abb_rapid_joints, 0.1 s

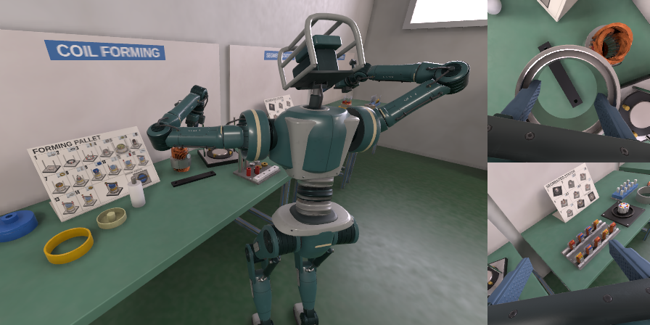R joints 33 137 -4 134 -79 34 49, 403 -320 445, 88 0 -47, 1 -100 0, 110. L joints 73 77 -52 114 -100 115 100, 389 426 239, 9 23 -97, 93 -36 0, 77. Torso joints 367. Base. Camera -675 419 599, 88 -21 -43, -23 -97 2
T_ROB_R: MoveAbsJ [33.2,137.4,-4.0,133.7,-79.4,34.3,49.1], vmax, fine, tool0;
T_ROB_R: g_MoveTo 110.0;
T_ROB_L: MoveAbsJ [73.0,76.8,-51.6,113.9,-99.9,114.9,99.8], vmax, fine, tool0;
T_ROB_L: g_MoveTo 77.5;
Set_torso [367.1];
Set_base [0.0,0.0,0.0];

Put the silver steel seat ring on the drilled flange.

T_ROB_R: MoveAbsJ [33.7,136.8,-4.1,133.3,-78.7,34.9,48.2], vmax, fine, tool0;
T_ROB_L: MoveAbsJ [83.1,69.1,-61.2,109.4,-100.0,115.0,100.8], vmax, fine, tool0;
T_ROB_L: g_MoveTo 110.0;
Set_torso [364.6];
Set_base [-0.2,0.0,0.0];
